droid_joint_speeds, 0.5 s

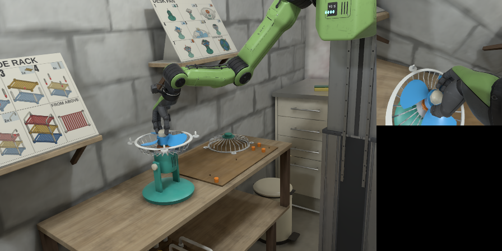R joints 17 32 81 -98 93, 476 -475 256, 9 10 -99, -20 -97 -12, 43, tips 15 17 124, 24 76 125, 6 75 125, -10 40 66. Torso joints 942. Base. Camera 1194 503 613, -63 -73 -27, -74 67 -7

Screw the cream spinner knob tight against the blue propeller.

[0.27, -0.06, -0.36, -0.29, 0.52, 0.88, 0.005, 0.034, -0.009, -0.002, -0.019, -0.004, -0.001, -0.019, -0.005, 0.000, 0.000, -0.003, 0.000, 0.000, 0.000, 0.000]
